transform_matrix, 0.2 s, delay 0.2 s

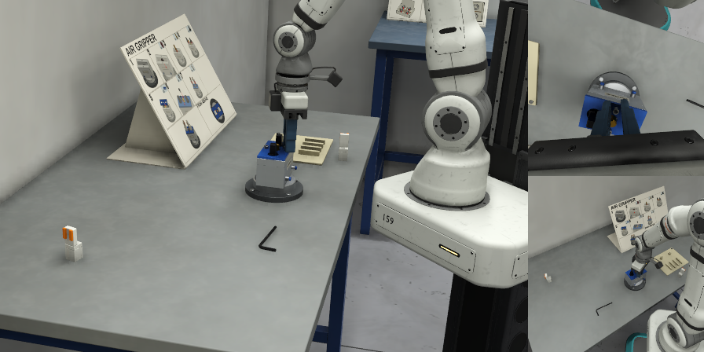R 229 -287 108, 0 0 -100, 48 88 0, 14. Base. Camera 1235 954 681, -56 -74 -37, -80 59 4
matrix: -0.880 0.475 0.000 0.229 0.475 0.880 0.002 -0.287 0.001 0.001 -1.000 0.108; gripper: 0.014
base: 0.000 0.000 0.000

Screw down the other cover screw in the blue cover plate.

matrix: -0.999 -0.042 0.000 0.228 -0.042 0.999 0.003 -0.291 0.000 0.003 -1.000 0.109; gripper: 0.008
